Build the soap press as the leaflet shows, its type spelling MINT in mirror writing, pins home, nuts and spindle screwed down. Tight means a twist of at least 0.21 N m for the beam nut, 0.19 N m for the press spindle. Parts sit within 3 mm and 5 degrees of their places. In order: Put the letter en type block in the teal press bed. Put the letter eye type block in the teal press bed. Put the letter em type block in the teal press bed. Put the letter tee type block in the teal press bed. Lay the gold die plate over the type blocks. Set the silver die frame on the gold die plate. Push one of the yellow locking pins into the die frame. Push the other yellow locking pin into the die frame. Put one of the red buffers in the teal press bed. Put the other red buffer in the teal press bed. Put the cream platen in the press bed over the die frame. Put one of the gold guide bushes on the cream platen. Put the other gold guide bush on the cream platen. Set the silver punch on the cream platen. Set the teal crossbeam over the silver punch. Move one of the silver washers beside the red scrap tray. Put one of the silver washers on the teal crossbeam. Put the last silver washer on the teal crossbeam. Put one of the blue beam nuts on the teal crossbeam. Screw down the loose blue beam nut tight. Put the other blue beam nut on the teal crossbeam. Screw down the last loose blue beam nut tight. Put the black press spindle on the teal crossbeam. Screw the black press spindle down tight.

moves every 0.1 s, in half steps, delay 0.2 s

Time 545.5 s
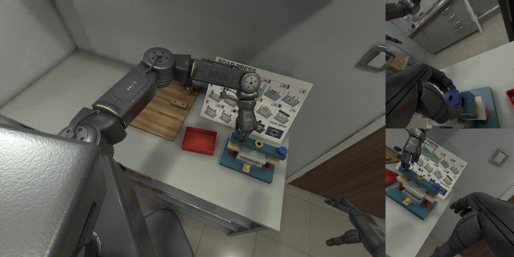C557 R593625261479596519532488594081t513490603i518589604m503590605r489590602l476588586e559610171 L551645339500600500494500600026t514480604i520442605m505441605r492465548l482466543e477590364

L497498500500414500500t500501500i500497500m500498500e434476530
L496498501500376500500t500501500i500497500m500497500
L496496498499358499500t500506500i500495500m500494500r500500501l500500501e410448530
L496494498499356499500t499507500i500494500m500493500r500500503l500500502
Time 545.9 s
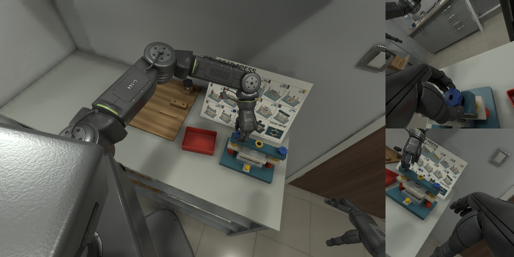C557 R593625261479596519532488594081t513490603i518589604m503590605r489590602l476588586e559610171 L551645339500600501478499598030t515482604i520438605m505439605r492466548l482466543e478585363

L499494496497360497500t498506500i500496500m500496500r500501503l500501502e456396492
L500494494496376496500r500499504l501502503
L497494494497396494500r500499503l501502503e514382456
L494494497496412496500r500499503e515418464
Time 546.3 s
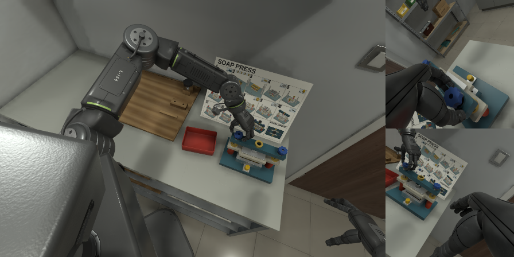C557 R593625261479596519532488594081t513490603i518589604m503590605r489590602l476588586e559610171 L551645339498600502417497556043t514488604i520433605m505432605r492467551l482466545e466575367

L493494496497418497500e505472487
L496498496499404499500r500500502l500500501e500534514
L500496500500382497500l500500501e509574524
L503494506503362494500
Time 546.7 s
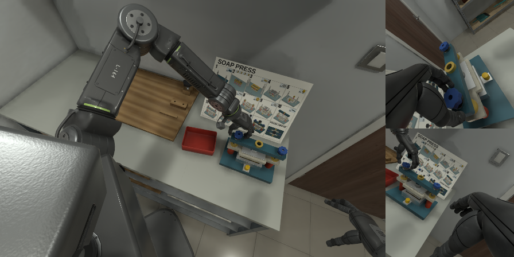C557 R593625261479596519532488594081t513490603i518589604m503590605r489590602l476588586e559610171 L550645338498600500400498510044t513489604i520433605m505432605r492466554l483468548e467561362

L504492507504350493500l500500501
L503494503504348496500e602500453
L500498497503348497500l500499501e622462419
L499498496503348500500e629434389
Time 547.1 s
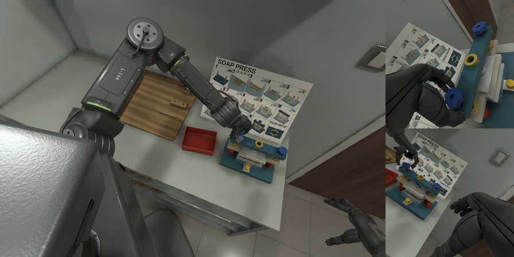C557 R593625261479596519532488594081t513490603i518589604m503590605r489590602l476588586e559610171 L550645339499600499418499442044t513489604i520433605m505432605r492466555l482468549e470570364

L497496497504350502500t499498500i500502500m500502500e625426367
L496494498506386500500t499493500i500507500m500507500e595440385
L497492497t500488500i500512500m500512500e557456418
L497492500503472500500t500488500i500512500m500512500
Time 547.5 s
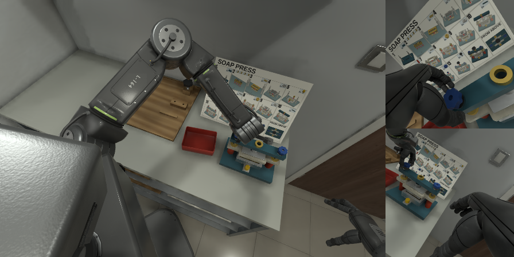C557 R593625261479596519532488594081t513490603i518589604m503590605r489590602l476588586e559610171 L551645339500600499485499401042t513488604i520434605m505434605r492466555l482467550e488562350

Lt500499500i500501500m500501500
L496498501t501494498i499502499m500502498r500500499l500500499
Lt502485496i498506498m500506497r500500497l500500498
Lt502480494i499509498m500508497
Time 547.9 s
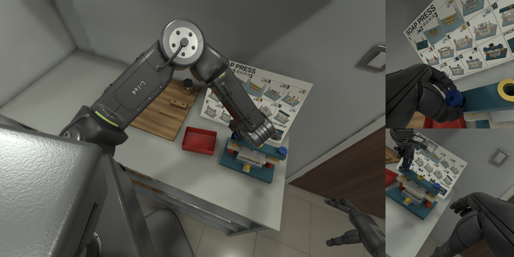C557 R593625261479596519532488594081t513490603i518589604m503590605r489590602l476588586e559610171 L551644339500600500504500400029t512482605i521441606m505441606r492466555l482467550e495557340

Lm500508497l501500498
Lt501485496r499500498l501500498
Lt500487497m500508498r499500498
Lr500500498l500500498
L496496501r500500498l500500498
hold
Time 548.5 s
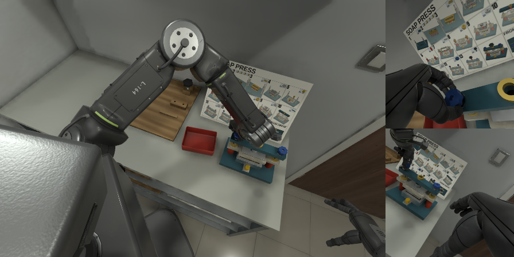C557 R593625261479596519532488594081t513490603i518589604m503590605r489590602l476588586e559610171 L551644338500600500504500400026t513480604i520442605m505441605r491466551l483467547e495557340

Lt500485496i499507498r500500498l500500498
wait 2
L496496501500546500500r500499499l500499499
L496496501500592500500
L496498501499630499500e412520590
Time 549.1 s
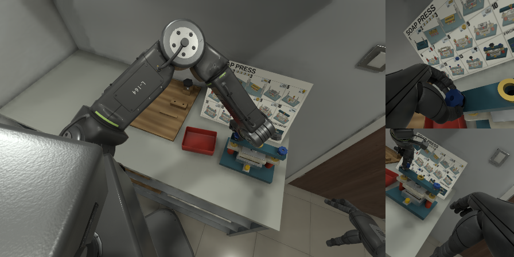C557 R593625261479596519532488594081t513490603i518589604m503590605r489590602l476588586e559610171 L551644339500600500503500400026t513481604i521442605m505442605r492466548l482467544e495557340

L496498498499644499500t500483495i499508498r500499499l500499499e387564622
L496496498499650499500t500480495i498509498m500508497e367598633
L497494500500652497500t501479494i498510498m500510497e361614618
L496494501500652497500t501480494m500511496e378598586
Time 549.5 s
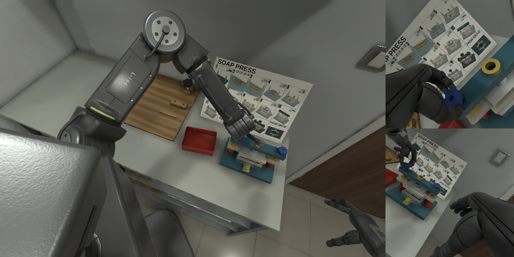C557 R593625261479596519532488594081t513490603i518589604m503590605r489590602l476588586e559610171 L551645338499600500443499418026t513480604i521442605m505441605r492465547l482465543e484558351

L496494501502652496500i499511497
L496494501500642494500m499511496
L499494501499632493500e463540519
L499494501497626494500e483568517
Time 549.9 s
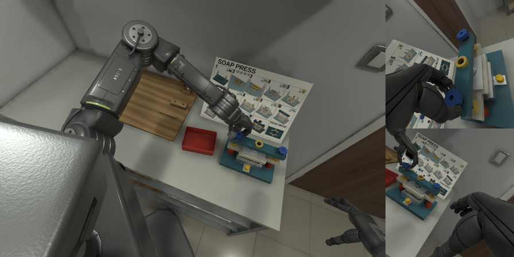C557 R593625261479596519532488594081t513490603i518589604m503590605r489590602l476588586e559610171 L550644338497600500401497485026t513479604i520441605m506440605r492464547l482465542e466573366

L499494501497630494500
L499494501496638496500
L499494499494648497500
L499494499492646497500e587546472
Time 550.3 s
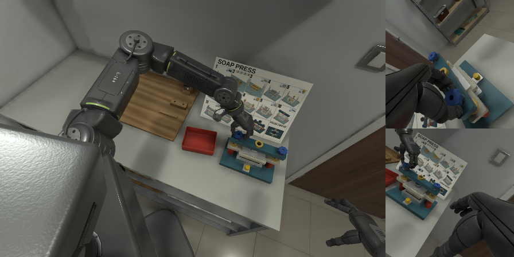C557 R593625261479596519532488594081t513490603i518589604m503590605r489590602l476588586e559610171 L550644339498600502414497551026t513479604i520441605m505440605r492464547l482465542e461581369

L497494497492634497500
Re503500506 L497496497493620498500e599500456
L497496497496598498500t500489497i499507498m500507498e590472453
L497494497t500498500i500501500m500501500
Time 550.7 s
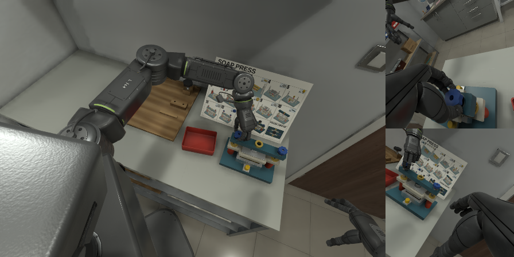C557 R594625261479596519532488594081t513490603i518589604m503590605r489590602l476588586e559610171 L551644339500600501472499596026t513479604i520441605m505440605r492464547l482465542e472589366

L499494499500512500500t501500500i500499500m500499500e522468485
L497494500500450500500t501501500i500498500m500498500
L497496500500400500500t500501500i500497500m500497500e428470532
L494498500500368500500t500501500i500497500m500497500
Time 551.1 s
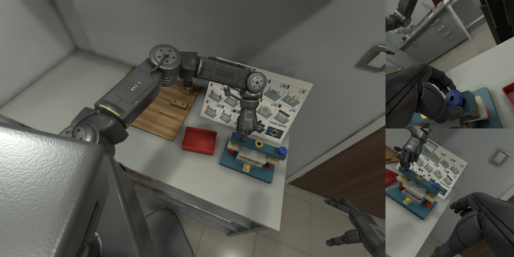C557 R593625261479596519532488594081t513490603i518589604m503590605r489590602l476588586e559610171 L551644339500600499501501600029t514481605i520440605m504440606r492464547l482465542e482586361

L494498500499356499500t500507500i500493500m500493500r500500501l500501502
L496496498500356497500t499507500m500495500r500501503l500502504
L499494496499364496500i500496500m501497500r500503504l500501503
L499494493497380494500r500501505l501501505
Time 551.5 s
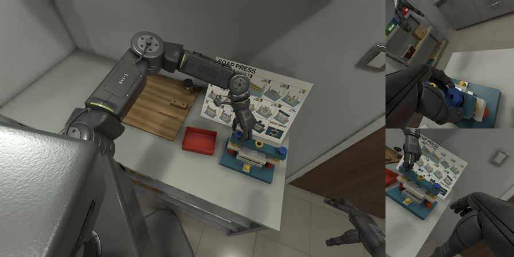C557 R593625261479596519532488594081t513490603i518589604m503590605r489590602l476588586e559610171 L550644339499600502439498579038t513485605i520434605m504434606r492464548l482466543e470580366

L496494493497398494500e514390456
L494494494496410496500r500500502e516432468
L494496494497410497500r500500502e504492496
L499498496499392499500l500500501e504550518
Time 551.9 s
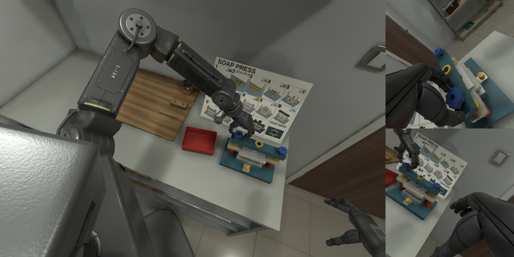C557 R593625261479596519532488594081t513490603i518589604m503590605r489590602l476588586e559610171 L550644339499600501404499527044t513489605i520432605m505433606r492466553l482467549e466564363

L501496499502370496500r500500502e519580523
L504492504503354494500
L504492504504348493500e583534477
L501494499503348494500e609482440
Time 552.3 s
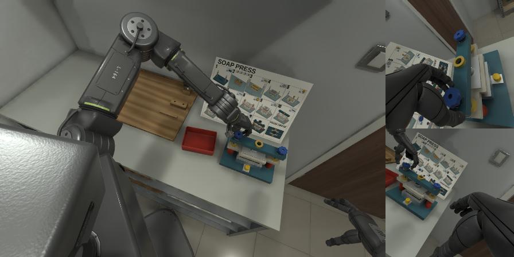C557 R593625261479596519532488594081t513490603i518589604m503590605r489590602l476588586e559610171 L550645338497600500405497470044t513489605i520432605m505433606r492466555l482467550e467567364

L499498496503348497500e625442405
L497496497503348500500e629422377
L497494500504366502500t500495500i499505500m500505500e612428374
L497492500506410500500t500490500i499510500m500511500e576448403
